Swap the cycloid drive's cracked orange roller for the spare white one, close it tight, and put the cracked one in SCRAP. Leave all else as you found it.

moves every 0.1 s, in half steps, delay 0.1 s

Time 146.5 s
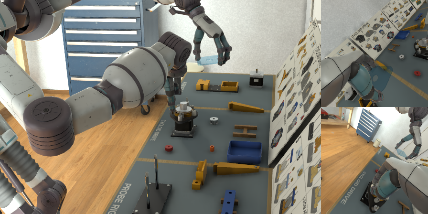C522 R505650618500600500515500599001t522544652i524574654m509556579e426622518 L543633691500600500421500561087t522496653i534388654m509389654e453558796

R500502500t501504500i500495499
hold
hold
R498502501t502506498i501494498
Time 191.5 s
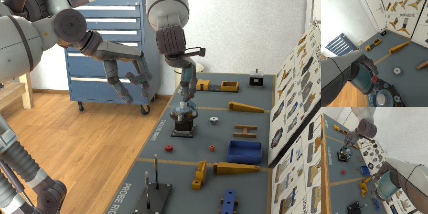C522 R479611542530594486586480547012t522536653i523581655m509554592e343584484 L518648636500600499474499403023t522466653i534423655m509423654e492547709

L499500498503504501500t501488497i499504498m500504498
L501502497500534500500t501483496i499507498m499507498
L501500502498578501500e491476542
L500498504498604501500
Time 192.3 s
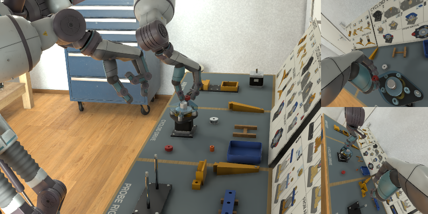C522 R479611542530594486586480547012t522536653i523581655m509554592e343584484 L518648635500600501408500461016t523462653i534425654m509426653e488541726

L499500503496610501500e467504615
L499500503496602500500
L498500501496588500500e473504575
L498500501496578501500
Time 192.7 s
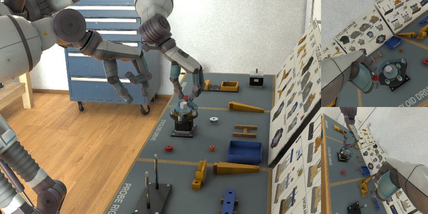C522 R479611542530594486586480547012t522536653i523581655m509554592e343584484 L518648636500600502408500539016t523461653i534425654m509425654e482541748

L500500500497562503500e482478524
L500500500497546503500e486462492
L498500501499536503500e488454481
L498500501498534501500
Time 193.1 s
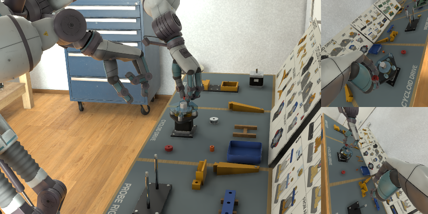C522 R479611542530594486586480547012t522536653i523581655m509554592e343584484 L518649636500600501437500577016t522461653i534425654m509425654e478536752

L500500500498534501500e496482489
L500500500498534501500e504516509
L502500499500536500500e511564541
L502500499501538502500e516604558
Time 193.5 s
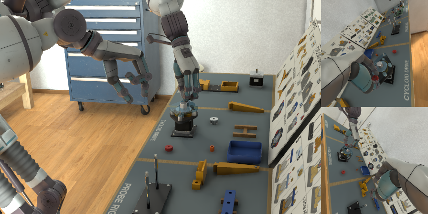C522 R479611542530594486586480547012t522536653i523581655m509554592e343584484 L518648636501600500459500591016t522461653i534425654m509425654e477533751

L502500499501542502500
L500498500500542500500
L500498500498542501500
L500500500498550501500
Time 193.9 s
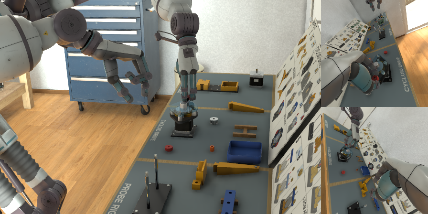C522 R479611543530594486586480547012t522536653i523581655m509554592e343584484 L518649636500600501488499599016t522461653i534425654m509425654e480552760

L502500499500562500500
L502500499500572500500e526560467
L502500499501582502500
L502500499503596501500e537538419
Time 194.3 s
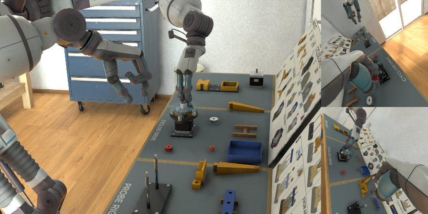C522 R479611543530594486586480547012t522536653i523581655m509554592e343584484 L518649636501600499532500595016t522461653i534425654m509425654e484568758

L502500499502608499500e540526399
L501500497502610499500e537514389
L502500499504610499500e533506385
L502500499506610498500e524486386
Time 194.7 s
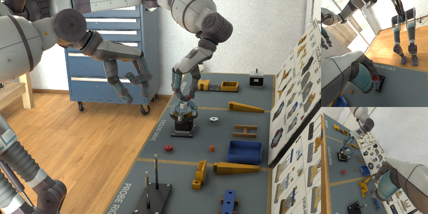C522 R479611542530594486586480547012t522536653i523581655m509554592e343584484 L518649636500600498589501546016t522461653i534425654m509425654e492575740

L500500500506610498500e518474390
L500500500506612498500
L500500500505612496500e505478425
L500500500505610496500e499446432
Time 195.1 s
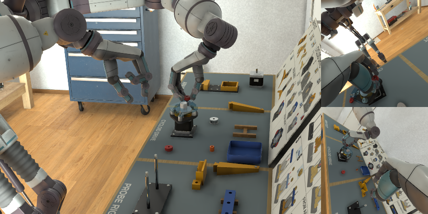C522 R479611542530594486586480547012t522536653i523581655m509554592e343584484 L518649635499600498594500465016t522461653i534425654m509425654e496572719

L500498500505584496500e496440450
L500498500505542496500
hold
hold
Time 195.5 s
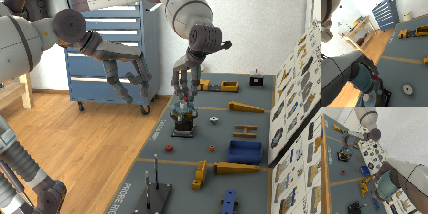C522 R479611542530594486586480547012t522536653i523581655m509554592e343584484 L518649635499600499558500419016t522462653i534425654m509425654e495564710

hold
Lt500493499i499504499m500503499
L503498501501498497500t501500500i500499500m500501500
L503496501t500501500m500499500
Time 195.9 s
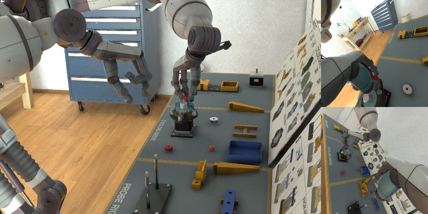C522 R479611542530594486586480547012t522536653i523581655m509554592e343584484 L518648635500600500558500419016t522462653i534425654m509425654e495564710

L503494501500490500500i500499500
L501494502500452500500i500499500m500499500e500508517
L501498502500412500500t500501500m500499500e500516534
L501500502500394500500t500503500i500497500m500497500e499516552
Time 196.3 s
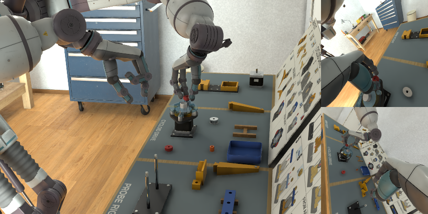C522 R479611542530594486586480547012t522536653i523581655m509554592e343584484 L518647635500600500570500429020t522464653i534423654m509423654e495564711

L501502504498390501500
L501500502498388501500t500501500i500497500m500497500e491510587
L501500502498388501500i500498500e484502598
L501498502496390501500i500498500e478496605
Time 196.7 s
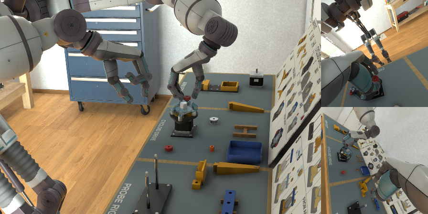C522 R479611542530594486586480547012t522536653i523581655m509554592e343584484 L518648635501600501600499502025t522466653i534420654m509420654e495567725

L499500503496390501500t499500500m500499500e470492612
L499498503496388500500e465478608
L496500501496390500500e459464599
Re500496500 L498496501496402500500e460448575
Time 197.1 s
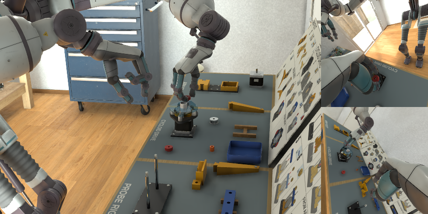C522 R479612542530594486586480547012t522536653i523581655m509554592e343584484 L518648636500600502566498575027t521466653i534418654m509419654e489564746

L498498501496414500500
L498502501496426500500e469424525
L497500499496448500500
L498500501497466499500
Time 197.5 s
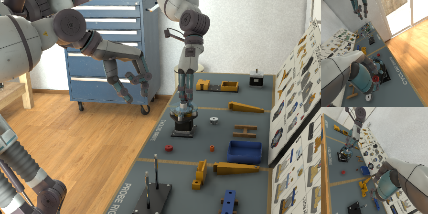C522 R479611542530594486586480547012t522536653i523581655m509554592e343584484 L518648636499600501505499600027t521466653i534418654m509418654e482550756

L498502501499472498500
L500500500499474498500
L498500501500474500500
L500500500500474500500
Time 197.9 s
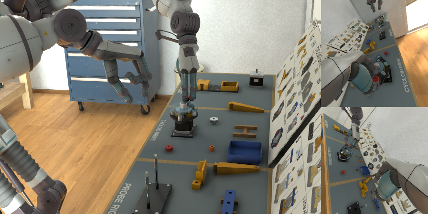C522 R479611542530594486586480547012t522536653i523581655m509554592e343584484 L518648635499600500482500598027t521466653i534418654m509418654e479538753

L500498500501474497500e481418441
L501500502502474499500e484438453
L498500501502474499500e491468476
L499502503500476500500e496486489
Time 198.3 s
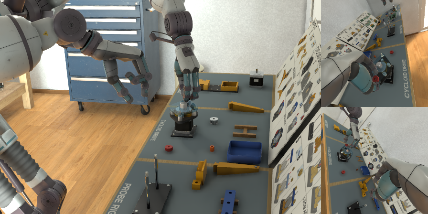C522 R479611542530594486586480547012t522536653i523581655m509554592e343584484 L518647635500600500465500594027t521466653i534418654m509418654e476523743

L500498500500476500500e497492497
L500500500500476500500
L499500498500476500500
L500498500500476500500e510548543
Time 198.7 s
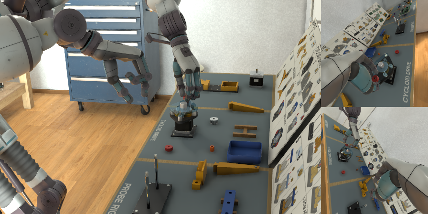C522 R479611542530594486586480547012t522536653i523581655m509554592e343584484 L518648636499600500446500584027t521466653i534418654m509418654e475523743

L502500499501476497500
L503500501499476498500e512550530
L499500498500472500500e513552527
L500500500500452500500e519566521
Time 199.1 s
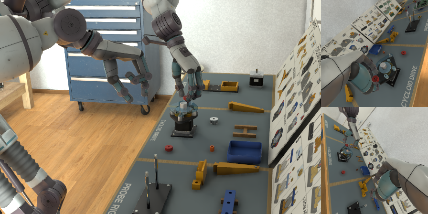C522 R479611542530594486586480547012t522536653i523581655m509554592e343584484 L518648636500600500432500573027t521466653i534418654m509418654e478533750

L500500500502432499500
L500500500502416499500
L499500496502404499500e531500419
L499502496502394499500e532492395
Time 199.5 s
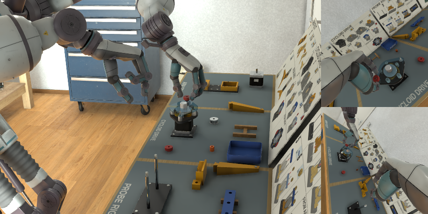C522 R479611543530594486586480547012t522536653i523581655m509554592e343584484 L518647636499600499406499533027t521466653i534418654m509418654e482543749

L500502496504390499500e531492381
L499504498504390500500
L499502498504390500500e524514390
L500502500505390502500e517512395
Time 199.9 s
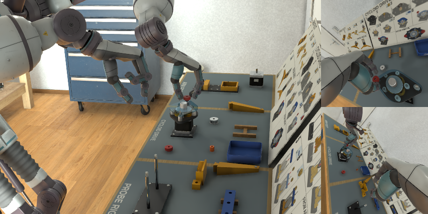C522 R479611542530594486586480547012t522536653i523581655m509554592e343584484 L518647636500600498411499454027t521466653i534418654m509418654e489543728

L500500500505390502500e511508406
L497502497505408502500i500502500m500502500
L497506497504452500500i500505500m500504500
L500506500503488501500m500504500
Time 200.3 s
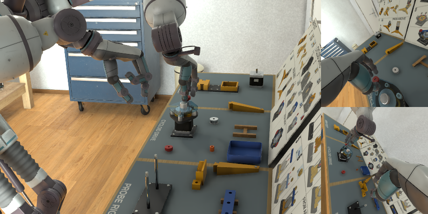C522 R479611542530594486586480547012t522536653i523581655m509554592e343584484 L518648636501600499469499405027t521466653i534419654m509419654e492547711

Li500505500m500504500
L498502501501502502500t500498500i499500500m501500500
Lt501493498i499502499m500501499
L499502498500520500500t501487497i499504498m500504498
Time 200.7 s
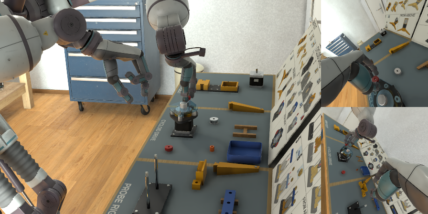C522 R479611543530594486586480547012t522536653i523581655m509554592e343584484 L518648636500600500474500404022t521466653i534424655m509423654e492548709

L502500499500562500500t502484496i499506498m499506498e491474527
L501498502500596500500i499506498
L499498503499608498500t501486496i499506498m500505498e484470575
L499498503497610499500i499507498e480474591
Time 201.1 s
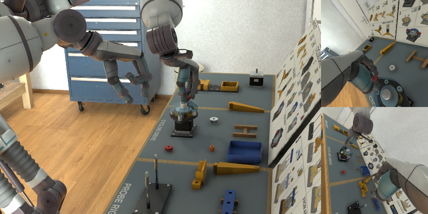C522 R479611542530594486586480547012t522536653i523581655m509554592e343584484 L518649635499600501437500422016t522462652i533425654m508425653e491544715

L501498502498610501500e477484607
L501498502498610501500e474494615
L499498503496610500500e469504619
L499498503496606500500e467506609
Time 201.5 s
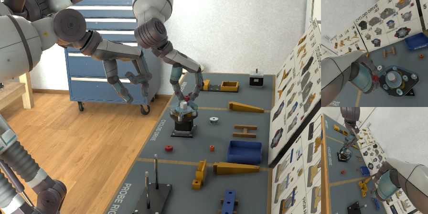C522 R479611542530594486586480547012t522536653i523581655m509554592e343584484 L518649635500600502400500493016t522462652i533425654m509425653e486540735

L499498503496594501500
L498498501496584501500e474496559
L500498500496570501500
L500498500496550501500e485472510
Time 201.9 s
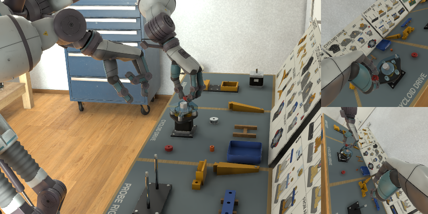C522 R479611542530594486586480547012t522536653i523581655m509554592e343584484 L518649636500600502420499561016t522461652i533424654m509424653e480540752

L500498500496538501500e488456485
L498498501499536503500
L500498500499534503500t499487497m500506498e493470481
L500498500498534501500e500506504
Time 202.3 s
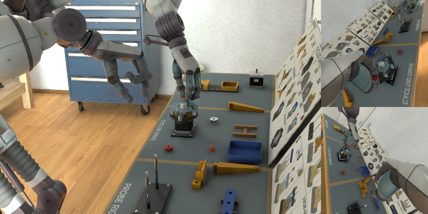C522 R479611542530594486586480547012t522536653i523581655m509554592e343583484 L518649636500600501445500584016t522461652i533424654m509424653e477532750

L500498500500534500500e508546531
L502498499500538500500e515586550
L502498499500542500500e516612558
L500498500498542501500
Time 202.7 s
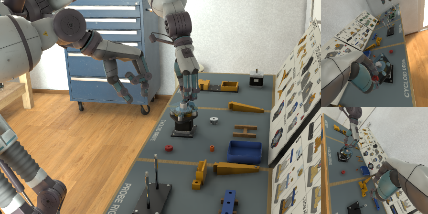C522 R479611542530594486586480547012t522536653i523581655m509554592e343584484 L518649636500600501469499595016t521462653i533425654m509425654e479540755

L502498499498542501500
L502498499500544500500
L502498499500556500500
L502498499500570500500e524566474
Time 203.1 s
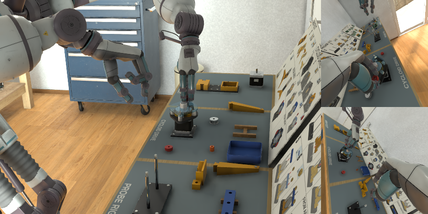C522 R479611542530594486586480547012t522536653i523581655m509554592e343584484 L518649636500600500501500600016t521461653i533425654m509424654e481559761

L502498499501578502500e528548455
L502498499503592501500
L502498499502604499500e539534408
L501500497502610499500e538518393
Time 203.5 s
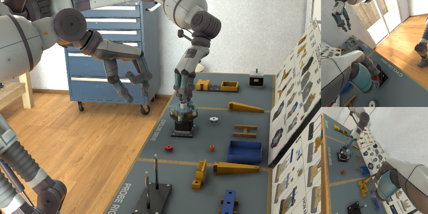C522 R479611542530594486586480547012t522536653i523581655m509554592e343584484 L518649636500600500557500582016t521461653i533424654m509424654e487572752

L501500497503610501500
L502498499504610500500e527498387
L500500500506610498500e520474390
L499498498505610496500e513472401
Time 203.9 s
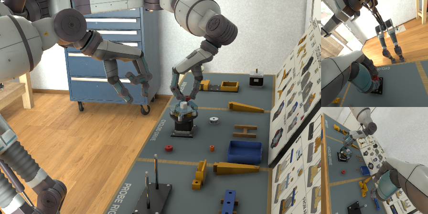C522 R479611542530594486586480547012t522536653i523581655m509554592e343584484 L518649636499600497599501515016t521461653i533425654m509424654e494575731

L500498500505612496500e508478415
L500498500505612496500e502462428
L500498500505600496500e497440441
L500498500505560496500
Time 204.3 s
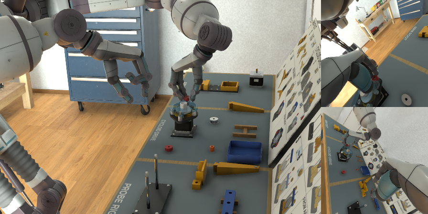C522 R479611542530594486586480547012t522536653i523581655m509554592e343584484 L518649635499600498577499437016t521461653i533425654m509424654e496569714

hold
hold
hold
L501498502t500491497i500505499m499505498
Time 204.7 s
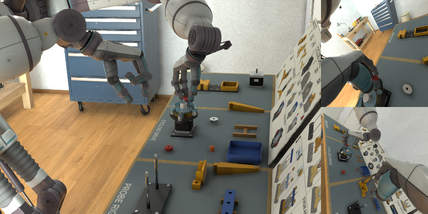C522 R479611542530594486586480547012t522536653i523581655m509554592e343584484 L518649635499600499558500419016t521461653i533425654m509424654e495564710

Lt500497500i500501500m500501500
L501496502502498499500t501500500i500499500m500499500
L501492502500490500500t501500500
L503494501500456500500t500500499i500499500m500499500e499504515
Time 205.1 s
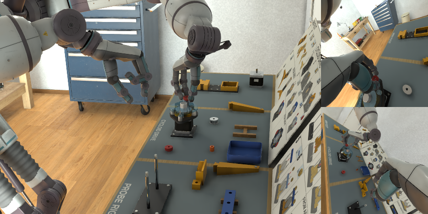C522 R479611542530594486586480547012t522536653i523581655m509554592e343584484 L518648635500600500559500419019t521463653i533424654m509424654e495564710

L500498500500418500500i500498500m500499500
L501500502500400500500t500503500i500497500m500497500e499516548
L501500504500396500500i500497500
L501498502498396501500t500502500e492506578
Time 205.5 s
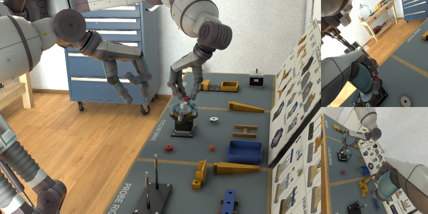C522 R479611542530594486586480547012t522536653i523581655m509554592e343584484 L518648635501600501591499458022t521464653i533422654m509422654e495566716

L498502501496396501500i500498500m500498500e487502589
L500498500496396501500
L501498502496396501500e476496604
L499500503496396501500e468480605
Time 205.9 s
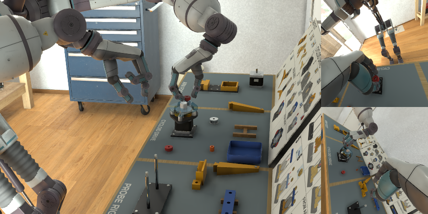C522 R479611542530594486586480547012t522536653i523581655m509554592e343583484 L518647635501600502594499534026t521466653i533419654m509419654e493567733

L499498503496396500500
L498496501496400500500i500499500e461458588
L496502501496404500500
L500496500496416500500e466428539
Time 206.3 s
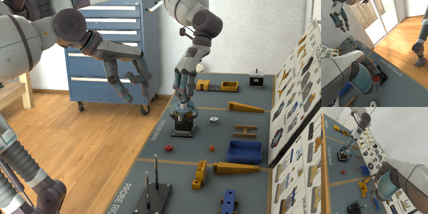C522 R479611543530594486586480547012t522536653i523581655m509554592e343583484 L518648636500600502544498590027t521466653i533419654m509418654e486560752

L497496499497430499500
L497502499499438498500e474394478
L497500499497448499500
L498498501497462499500
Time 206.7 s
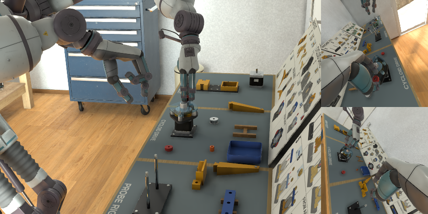C522 R479611542530594486586480547012t522536653i523581655m509554592e343584484 L518648635499600501489499599027t521466653i533418654m509418654e480542754

L499500503499472498500
L499500503501476497500e484430446
L499500503502478499500e488460470
L498502501500478500500e495482487
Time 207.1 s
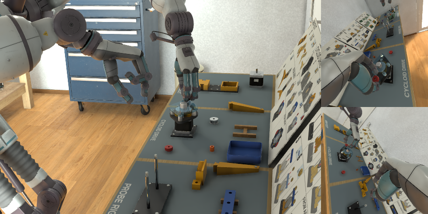C522 R479611542530594486586480547012t522536653i523581655m509554592e343584484 L518647636500600500465500594027t521466653i533418654m509418654e476524743

L500502500500478500500e498492494
L500498500500478500500
L500500500502478499500
L499500498502468499500e513560551
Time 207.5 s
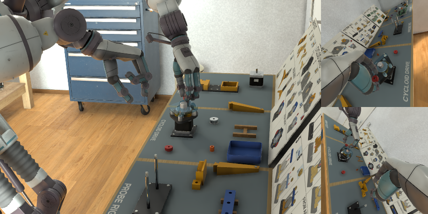C522 R479611542530594486586480547012t522536653i523581655m509554592e343584484 L518648636499600500450500587027t521466653i533418654m509418654e475522742

L499500498500448500500e524604572
L503500503499434498500e525596548
L505496502499424498500
L499498498500412500500e527524453
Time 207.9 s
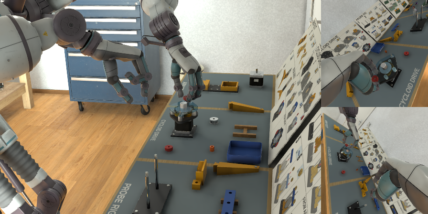C522 R479611543530594486586480547012t522536653i523581655m509554592e343584484 L518648636499600500423499563027t521466653i533418654m509418654e479538752

L498500494502402499500e531502424
L499502496504398499500e531492398
L499504498504398499500
L500502500504398500500e526500389
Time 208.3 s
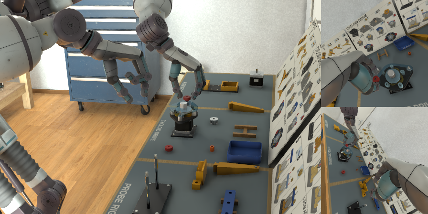C522 R479611542530594486586480547012t522536653i523581655m509554592e343584484 L518647636499600498400499498027t521466653i533418654m509418654e485541739

L498504501504416500500t500498500i500502500m500503500
L497506499504458500500t500496500i500504500m500504500
L496508500m500504500
Lt500502500i500504500m500504500
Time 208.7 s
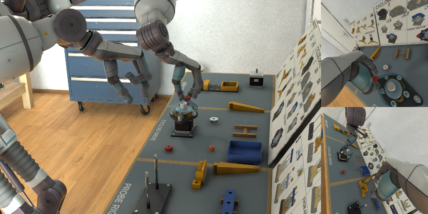C522 R479611542530594486586480547012t522536653i523581655m509554592e343584484 L518648635501600498417500444023t521464653i533420654m509421654e489542723

L499502503503502501500i500504500m500504500
L500502500503504501500t500501500i500499500m500499500
L499502498500522500500t500493499i500501499m500501499
L500500500500562500500t501488498i499503499m500503498e487490554
